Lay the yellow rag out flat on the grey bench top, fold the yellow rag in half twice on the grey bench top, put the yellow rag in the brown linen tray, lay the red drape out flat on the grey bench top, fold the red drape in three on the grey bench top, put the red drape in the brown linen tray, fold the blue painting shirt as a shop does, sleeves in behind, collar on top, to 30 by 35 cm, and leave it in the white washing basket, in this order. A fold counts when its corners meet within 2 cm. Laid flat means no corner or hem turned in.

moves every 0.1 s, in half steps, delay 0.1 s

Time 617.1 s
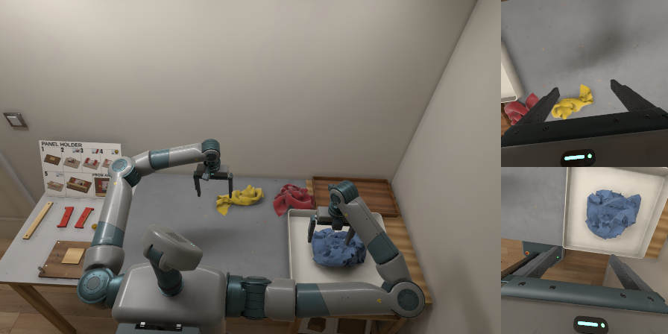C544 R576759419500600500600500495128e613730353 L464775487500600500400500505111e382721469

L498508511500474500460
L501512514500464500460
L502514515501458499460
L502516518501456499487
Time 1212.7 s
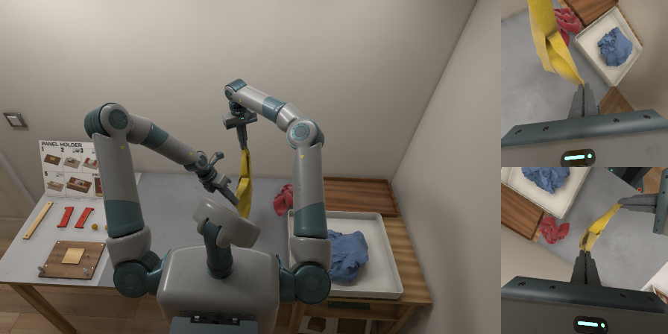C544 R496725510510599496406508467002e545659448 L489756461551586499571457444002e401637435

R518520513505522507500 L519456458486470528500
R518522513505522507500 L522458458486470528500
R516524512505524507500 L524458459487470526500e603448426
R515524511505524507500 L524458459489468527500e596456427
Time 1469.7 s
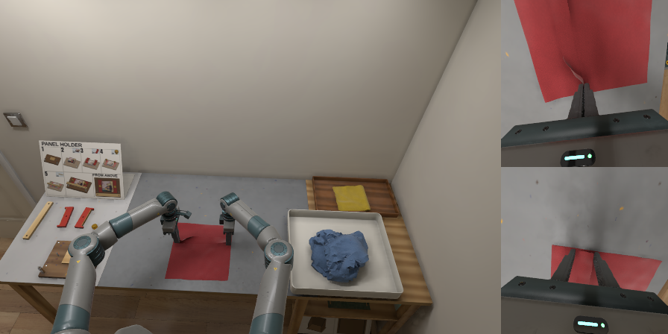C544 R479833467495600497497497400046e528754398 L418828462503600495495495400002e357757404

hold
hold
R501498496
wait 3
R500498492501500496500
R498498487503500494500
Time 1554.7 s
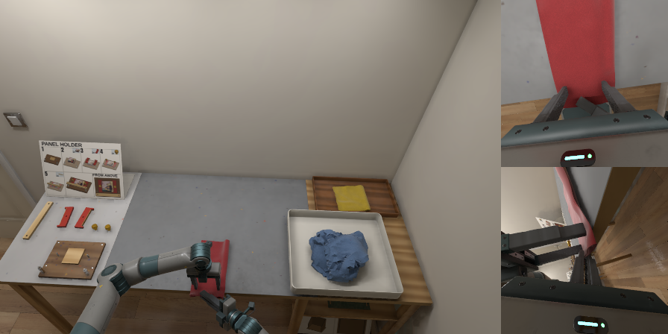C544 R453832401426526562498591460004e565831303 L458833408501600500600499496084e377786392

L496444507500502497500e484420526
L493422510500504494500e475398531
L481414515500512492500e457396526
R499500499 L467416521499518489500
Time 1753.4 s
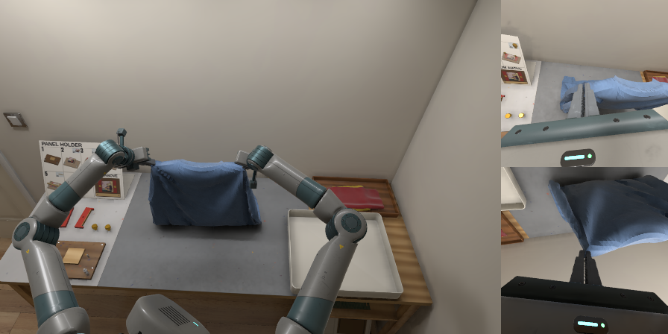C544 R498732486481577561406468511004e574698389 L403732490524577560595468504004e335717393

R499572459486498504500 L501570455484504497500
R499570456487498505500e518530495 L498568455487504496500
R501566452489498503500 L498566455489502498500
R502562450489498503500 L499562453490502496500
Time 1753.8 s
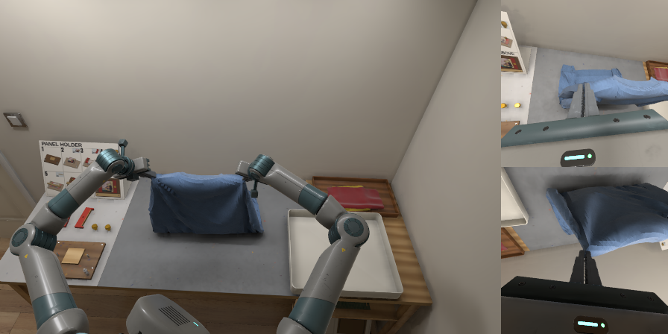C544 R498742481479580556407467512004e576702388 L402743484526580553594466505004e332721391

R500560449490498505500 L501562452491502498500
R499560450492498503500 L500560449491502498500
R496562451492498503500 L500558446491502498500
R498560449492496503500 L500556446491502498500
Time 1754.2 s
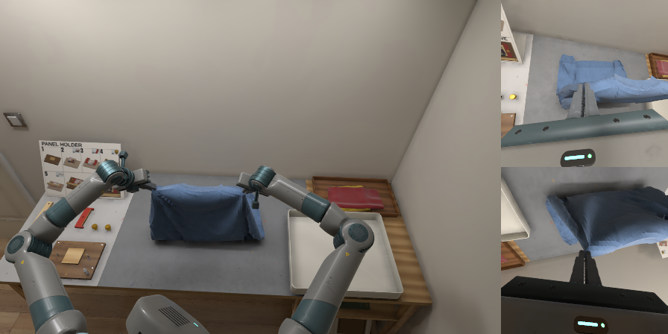C544 R498754472476583551407465513004e581708386 L402754476528583549594465506004e327727386

R500558446493498505500 L500556446493502496500
R502558445493498505500 L499554445493502496500
R502558445494498503500 L497554443494502497500e473520470
R502558445493498502500 L494552444493502499500
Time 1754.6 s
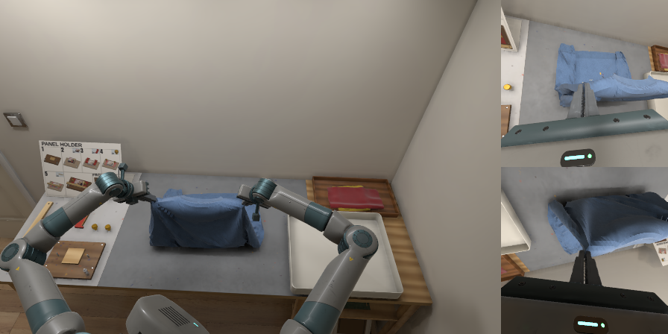C544 R498764464474584548408464514004e585713383 L402764467530584545593464506004e322731381

R499556445493498502500 L496552445493502499500
R500556446492498503500e516526488 L499556445491502498500
R499558448493498505500 L500558446493502496500
R500558446493498505500 L500558446493502496500
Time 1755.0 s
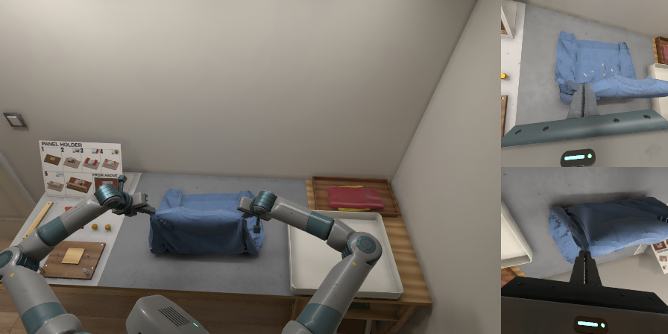C544 R497773455472585544408463514004e589718381 L401773459531585542593463507004e318734376

R499560445493498505500 L500556446493502496500
R499558445493498502500 L499556442493502496500
R499556445493498502500 L497556441493502499500
R497554443493498502500e511526488 L496554442493502499500
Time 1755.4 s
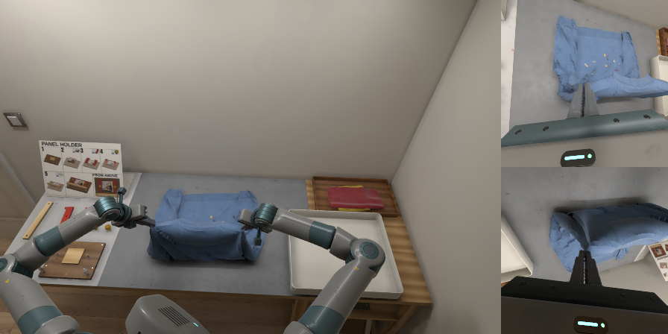C544 R497783447471586541409462514004e591723378 L401782450533586538592462507004e314738370

R497550443494500503500 L497552443493502499500
R497550441493500505500 L499552445494502497500
R499552442494500503500 L497556443494502497500
R500556443493498502500 L499556442494500497500
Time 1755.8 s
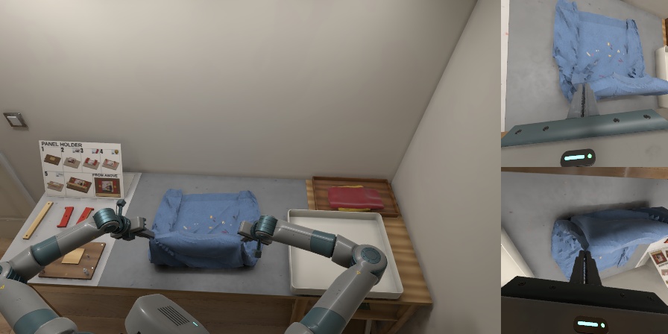C544 R497792438469587538409461516004e594728375 L400792441534587535592461508004e311740365

R500558443493498502500 L499556442494500497500
R500556443493498502500e511530485 L499556442494500497500
R497554443494500503500 L499556445493502499500
R497554443494500503500 L500554446493502499500
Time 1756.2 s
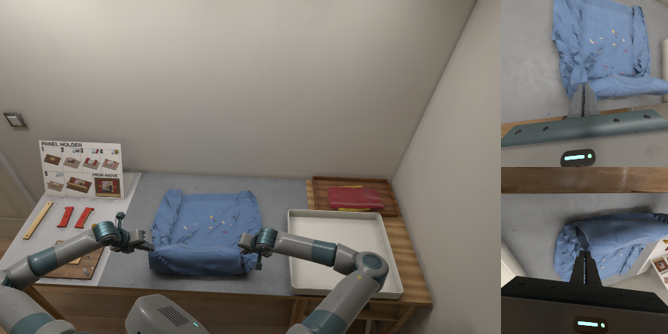C544 R496801429468588534410461516004e596733373 L400801432535588532591460509004e308743360

R497554443494500503500 L500554446493502499500
R500554443494498503500 L503554443494500497500
R500554441494498503500e509530484 L504554442494500497500
R500556441 L501554442494500497500e489512476
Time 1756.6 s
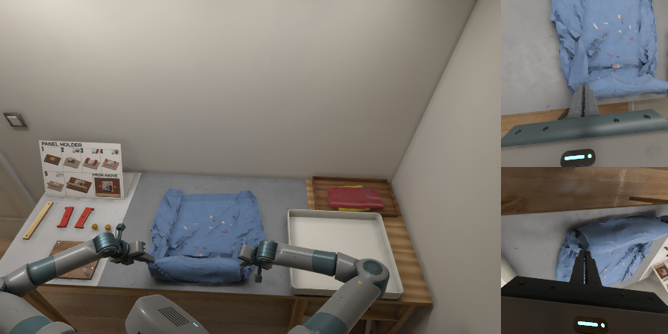C544 R496809421466589532410460517004e597737370 L400809425536589529591460510004e307745356

R500556443494500500500 L499554445494502497500
R501546455494500500500 L498542455
R500532467 L498530466
R501518482 L498516479497500500500
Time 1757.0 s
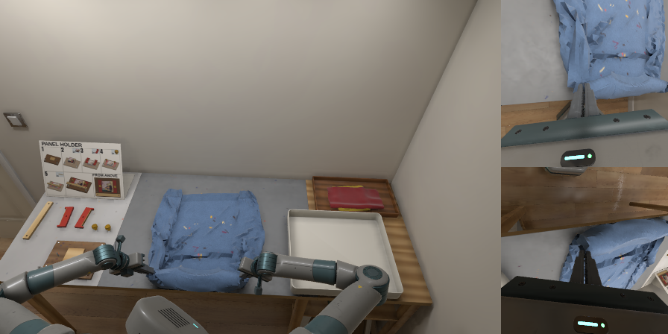C544 R496818413466589529410460518004e598742368 L400817417537589526591459510004e305747352

L499506489
hold
hold
hold
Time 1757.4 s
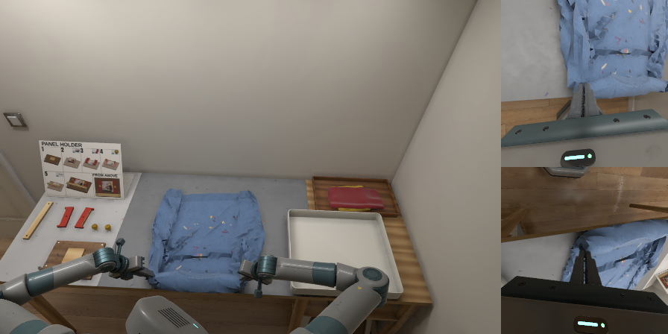C544 R496819412466589529410460518004e598744367 L400819415537589525591459511004e305747351

hold
hold
L500498500
R500498500
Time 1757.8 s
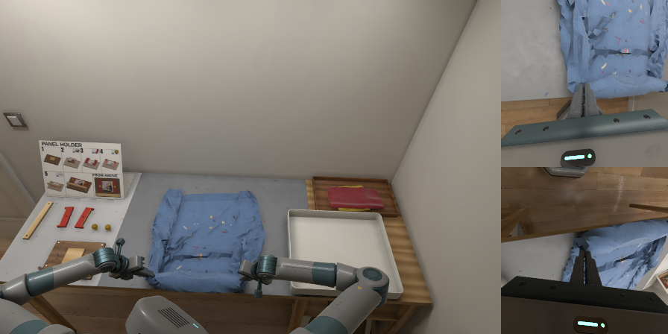C544 R496819412466589529410460518004e598744367 L400819415537589525591459511004e305747351

hold
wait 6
R501500496
R501502490497500503500 L500502492499500499500
R502506480494500503500 L499506483494500497500
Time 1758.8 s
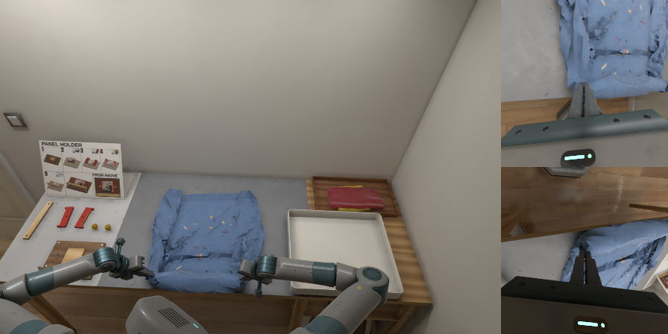C544 R496819412466589529410460518004e598744367 L400819415537589525591459511004e305747351

R501508466487500505500 L499510469489500498500
R501512452483498506500 L497514459484500497500
R499516442482498508500 L496516451483502495500
R498518439483498506500e509504487 L495518446483502495500
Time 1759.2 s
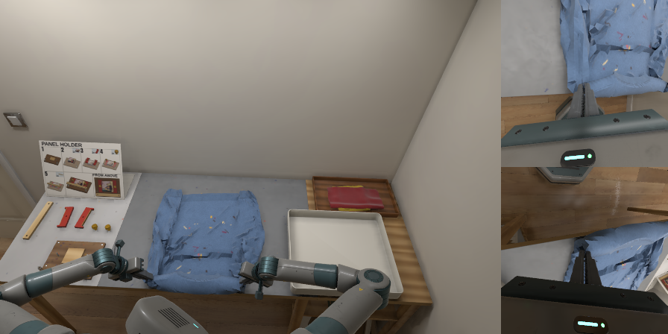C544 R496821408464590524411459520004e600745365 L399821412538590521590459513004e304747350

R498520439483498506500 L496518442483502495500
R499520442483500506500 L496518442483502495500
R500520443485500505500 L496518442484500497500
R500520446486500506500 L497520443486500495500
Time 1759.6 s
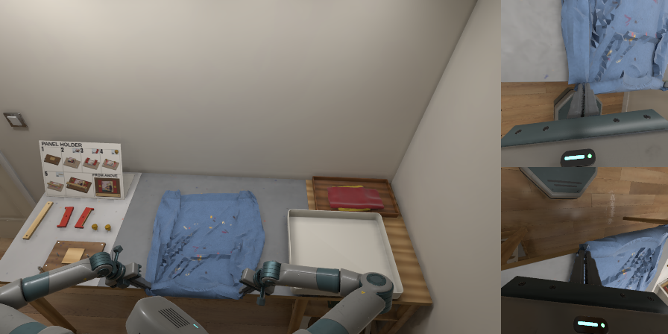C544 R495825397460590514413457524004e602746362 L398824402541591511589458517004e302747346

R500520446487498505500 L500520443488500495500
R499520448490498505500 L500522446490502496500
R498518458492498503500 L499518456491502498500
R500512467494500503500 L499514469
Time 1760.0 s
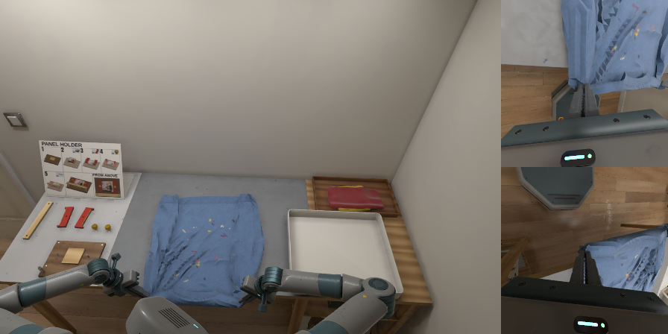C544 R495828389457590508414457526004e603749359 L398828393543590505588457519004e301747343

R501506482
Re501496499 L501502490499500499500
hold
L500498497
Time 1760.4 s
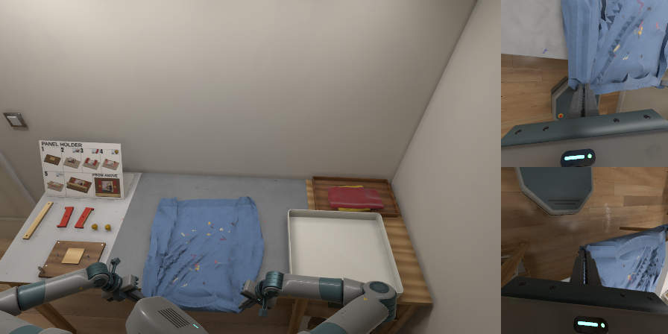C544 R495829386456590506414456527004e604749358 L398829391544590503588457520004e301747342

hold
hold
hold
hold
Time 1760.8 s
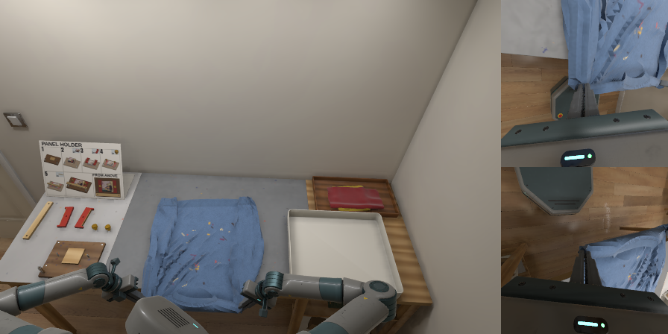C544 R495829386456590506414456527004e604749358 L398829390544590503588456520004e301746342

hold
hold
hold
hold
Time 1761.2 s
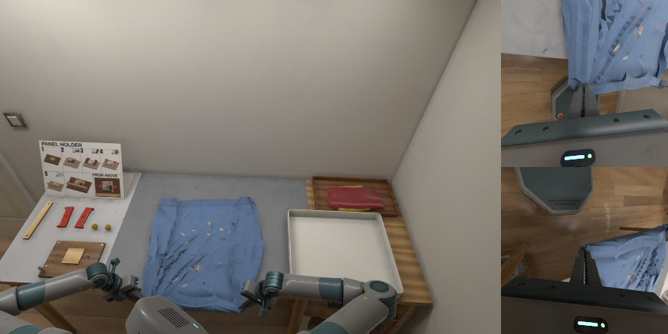C544 R495829386456590506414456527004e604749358 L398829390544590503588456520004e301746342

hold
hold
hold
hold
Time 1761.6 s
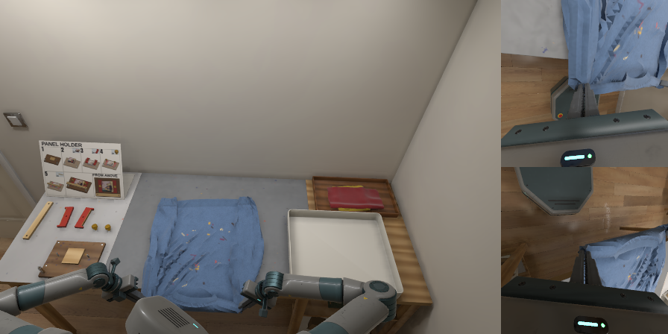C544 R495829386456590506414456527004e604749358 L398829390544590503588456520004e301746342

hold
hold
R500500497500500500526 L500498497500500500526
hold
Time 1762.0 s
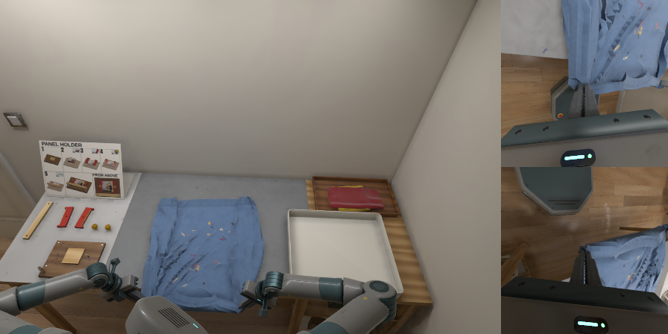C544 R495829386456590506414456527004e604749358 L398829390544590503588456520006e301746342

hold
L501500499
hold
hold
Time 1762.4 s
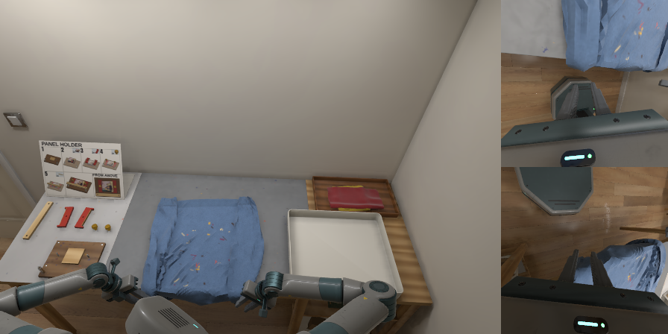C544 R495830386456590506414456527030e604749358 L398829390544590503588456520030e301746342

L501498499
hold
hold
hold
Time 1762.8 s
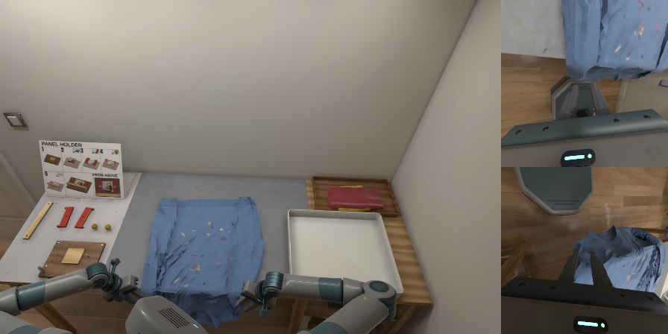C544 R495830386456590506414456527030e603749358 L398830390544590503588456520030e301746342

hold
hold
hold
R504488493501500499500 L498488490
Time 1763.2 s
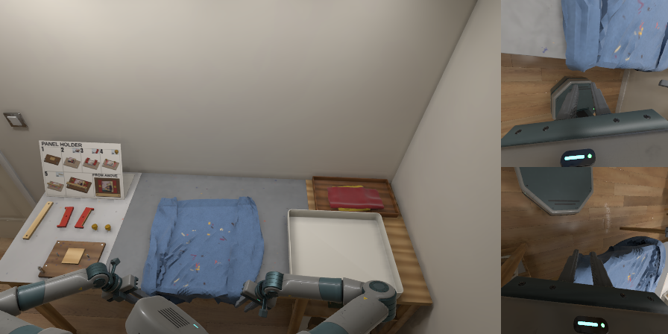C544 R495830386456590506414456527030e603749358 L398829390544590503588456520030e301746342

R508474485 L494476483500500503500
R511448485501500496500 L491450483502500504500
R512426490500500494500 L492426490500500506500
R513410509501500493500e505444515 L496410510502500507500
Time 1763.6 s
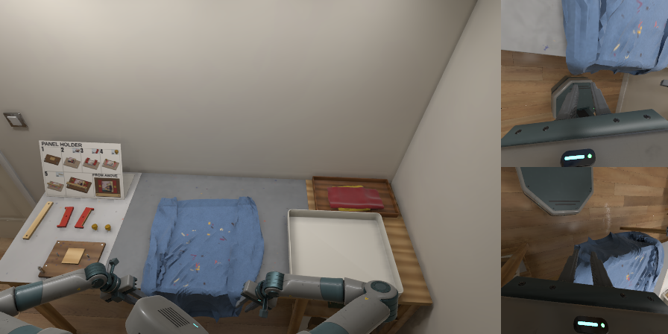C544 R496825384457590507414457527030e605746358 L397825389543590503588457520030e299743340

R513408528501500493500 L500406530502500507500
R514410547502500491500 L501410550505500507500e509478538
R511414559504500493500 L503416562505500507500
R509422568504500493500 L505426572505498507500
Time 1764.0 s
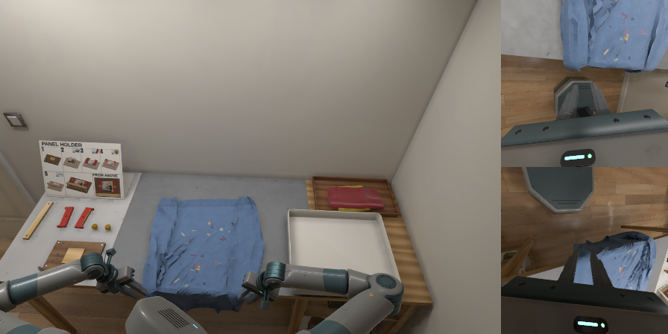C544 R498810389461592508412460527030e605736361 L396810394539592505590461519030e300739345

R506432576504500493500e482450535 L508436580505498507500
R508448586505500491500 L510452584506500508500
R512462594508500491500 L514464586508500510500
R518476600509500490500 L517474591509502511500
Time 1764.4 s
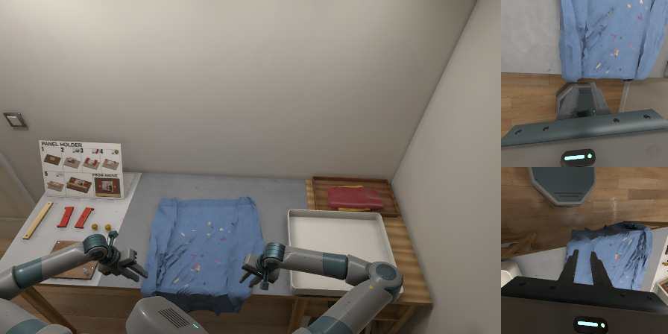C544 R499800402465593510410464526030e602729367 L398801407535593508591464519030e305739355

R520484600509500490500 L522480595509502511500
R522490601509498490500e473482532 L525484598510502509500
R525494601509496490500 L529488599512504511500
R525494601511494488500 L532492599512506511500
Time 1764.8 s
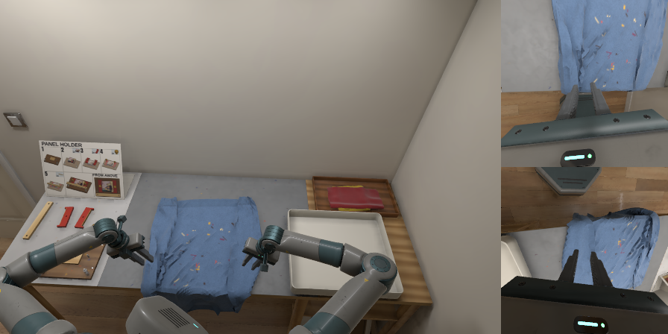C544 R503798419470595514408468524030e598727372 L401798423530595512593468516030e313741367

R526494599511494488500 L533494598512506511500
R526494596511492488500 L536494597512506511500
R529494593511492488500 L537494596512508511500
R529494593511492488500 L539494597512508511500
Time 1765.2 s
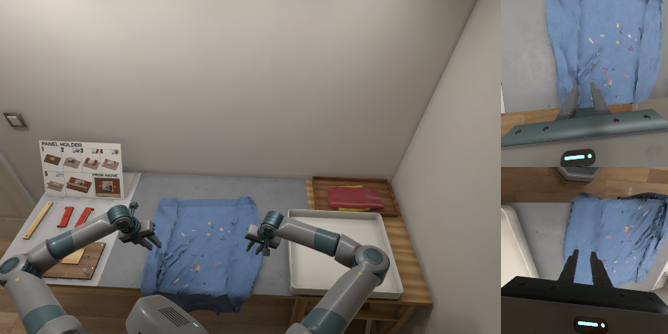C544 R507797435476595518405473518030e593725377 L406797439525595516596473511030e323743379

R527492592512492490500e467490530 L539494597512510511500e571494567
R527494592512492490500 L543496596512510511500
R528494588512490490500 L543500590512510511500
R522494571508492491500 L537500572510506509500
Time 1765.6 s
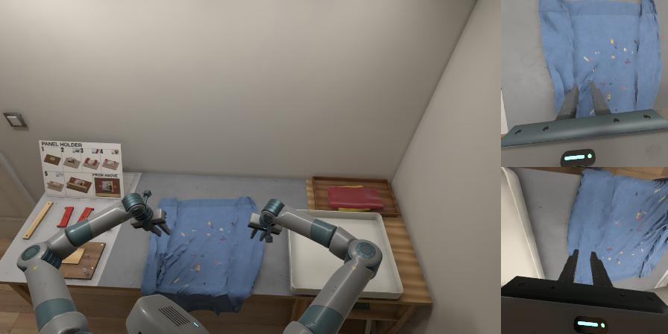C544 R511796451481596522403478512030e588724381 L413797455521596520598478504030e334742390

R517494550507494493500 L527500551507504507500
R507496528 L515498528
R503496511 L508496512
hold
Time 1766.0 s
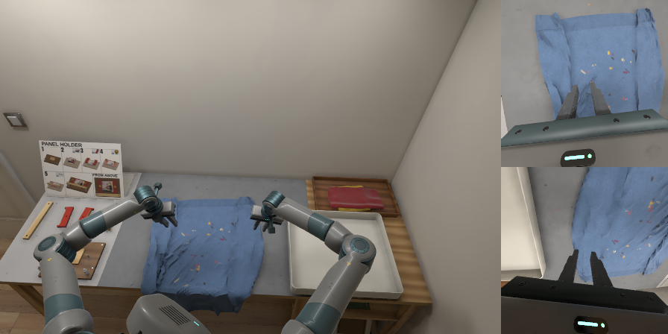C544 R514796459483596524402481508030e586724383 L417797463518596522598482501030e340741394

hold
hold
hold
B505502500
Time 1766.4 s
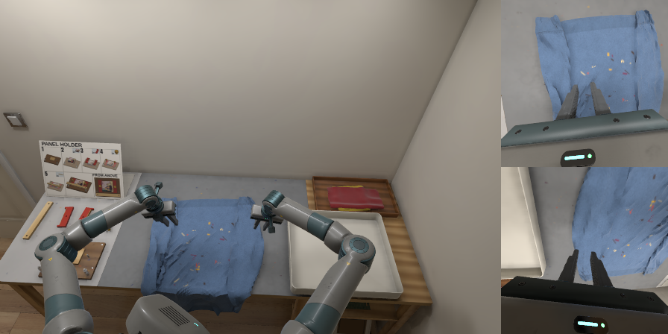C544 R514796459484596525402481508030e586724383 L418797464518596523598482501030e340741394

B513504500
B523508500
B531511500
L497504503 B538513500
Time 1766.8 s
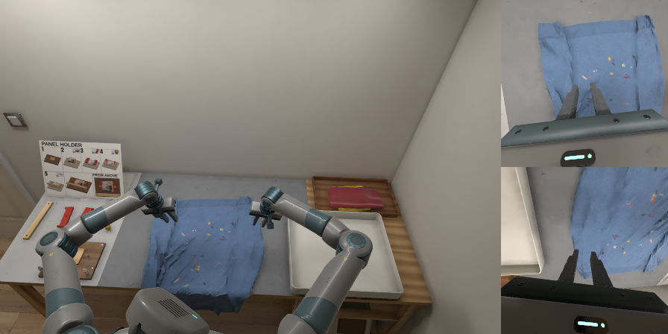C544 R512796466483595525402481508030e584724388 L416796470518596524598482501030e339741399

B543514500
B547516500
R501496496 B549517500
B549516500
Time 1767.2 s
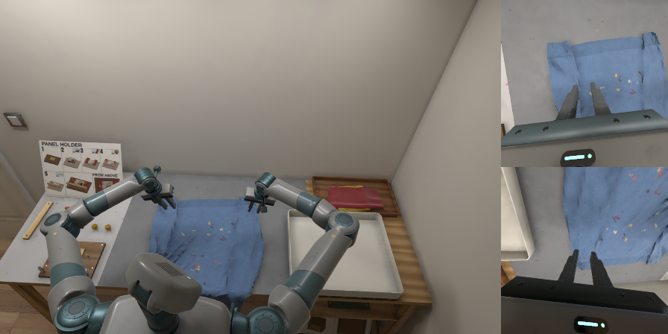C544 R507796486484595525402481508030e579724407 L410797490518596523598482501030e334741418

B546516500
B542515501
B537513500
B530509500
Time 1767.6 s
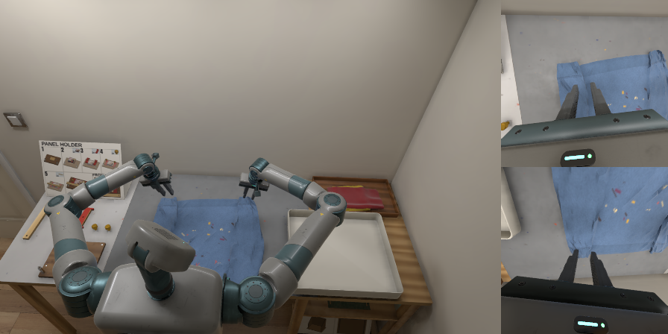C544 R500796508484596525402481508030e572723431 L404797512518596523598482501030e327741442

B521507500
B511504500
hold
hold
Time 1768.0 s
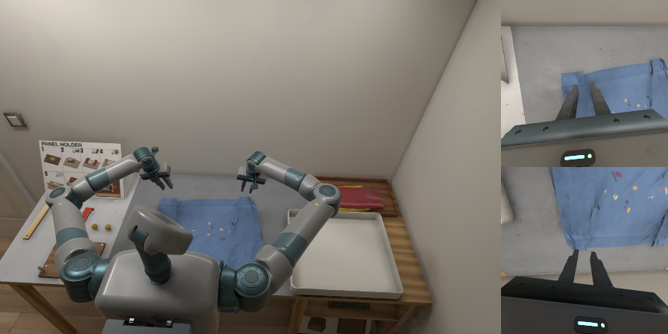C544 R499796513484596524402481508030e571723437 L402797518518596523598481501030e325741448

hold
hold
hold
hold
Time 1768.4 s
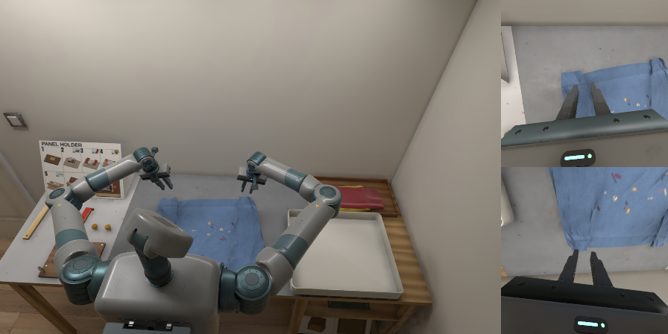C544 R499796513484596525402481508030e571724437 L403797518518596523598482501030e325741448

hold
hold
hold
hold
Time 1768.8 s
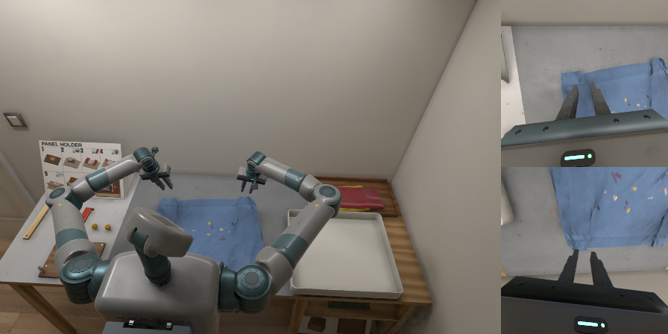C544 R499796513484595525402481508030e571724437 L403797518518596523598482501030e325741448

hold
R497506506501500499500 L501506501501502501500
R494514516504498496500 L504516504504502504500
R490532529507496493500 L508532510507504507500
R486548542507496490500 L510546512509504508500
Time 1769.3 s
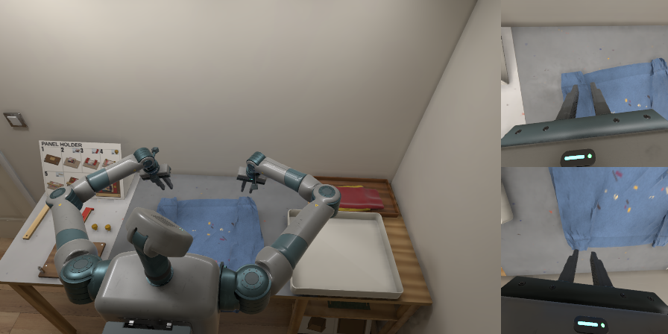C544 R499797514484595525402482508030e570724437 L403798518517596524598482500030e326742448

R485560546508496488500 L511556515509506511500
R484566545508496488500 L509560514509506511500
R485568538508498488500 L508564512508504512500
R487568532506498487500 L508566510506504511500
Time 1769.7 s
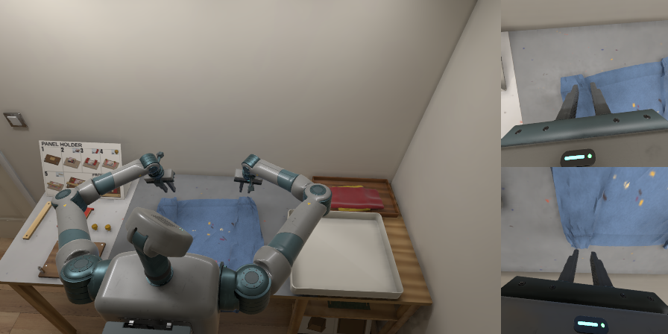C544 R496807522490595529401488504030e561730443 L405808521512595528599488496030e330747449

R488570522505500488500 L507568507505502513500
R490572517504500487500 L506572505503500511500
R488574513502500489500 L506576503503498511500
R486572509502500489500 L506572503502498510500
